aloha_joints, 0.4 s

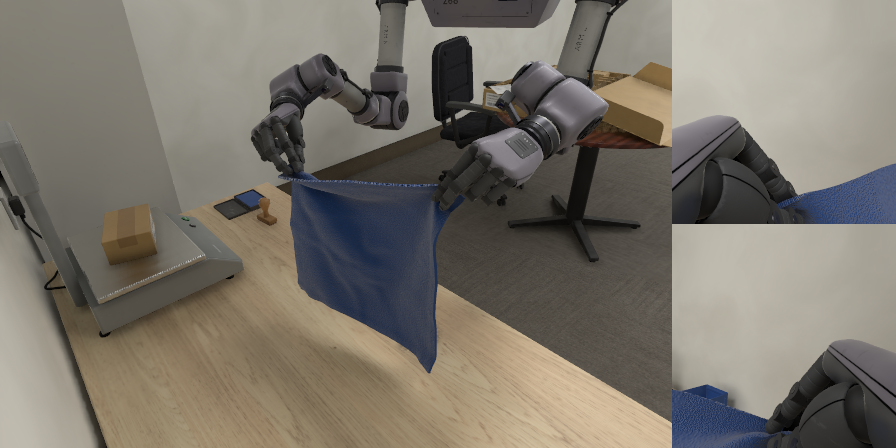R joints 10 -4 115 30 -59 6, 580 -134 346, 38 60 -70, 89 -3 46, 2, tips 13 38 125, 21 52 126, 5 57 124, -12 43 56, -28 40 51. L joints 10 -6 115 27 -60 5, 580 131 347, 38 -58 -72, -89 -3 -45, 0, tips 15 -37 126, 21 -51 126, 5 -48 125, -12 -43 55, -28 -40 51. Torso joints 718. Base. Camera 1127 337 649, -70 -51 -51, -55 83 -7
[0.174, -0.097, 2.012, 0.480, -1.051, 0.081, 0.00, 0.015, -0.037, 0.126, 0.021, -0.051, 0.126, 0.005, -0.048, 0.125, -0.012, -0.043, 0.055, -0.028, -0.040, 0.051, 0.168, -0.063, 2.006, 0.531, -1.025, 0.098, 0.02, 0.013, 0.038, 0.125, 0.021, 0.052, 0.126, 0.005, 0.057, 0.124, -0.012, 0.043, 0.056, -0.028, 0.040, 0.051, 0.718, 0.000, 0.000, 0.000]

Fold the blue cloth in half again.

[0.173, -0.095, 2.013, 0.483, -1.050, 0.082, 0.00, 0.017, -0.056, 0.119, 0.020, -0.040, 0.122, 0.005, -0.043, 0.121, -0.012, -0.042, 0.056, -0.027, -0.040, 0.051, 0.168, -0.064, 2.006, 0.528, -1.026, 0.097, 0.00, 0.016, 0.053, 0.120, 0.020, 0.042, 0.122, 0.005, 0.055, 0.123, -0.012, 0.043, 0.056, -0.028, 0.040, 0.051, 0.718, 0.022, 0.098, -0.197]
